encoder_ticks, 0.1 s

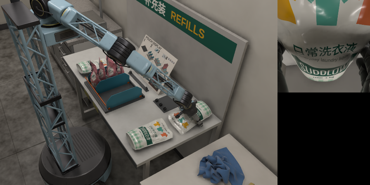R joints 70 103 37 43 -10 32 -155, 654 -644 37, 51 10 -86, 7 98 16, 152, tips 0 -90 176, 30 87 178, 0 86 178, -30 86 178. Torso joints 920. Camera -361 -1431 1301, 44 61 -66, 81 -59 0
2845,3221,2474,2532,1937,2415,287,152,0,-90,176,30,87,178,0,86,178,-30,86,178,920

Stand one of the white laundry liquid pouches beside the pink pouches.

2842,3227,2477,2519,1938,2425,284,132,0,-78,176,30,75,178,0,75,178,-30,76,178,920
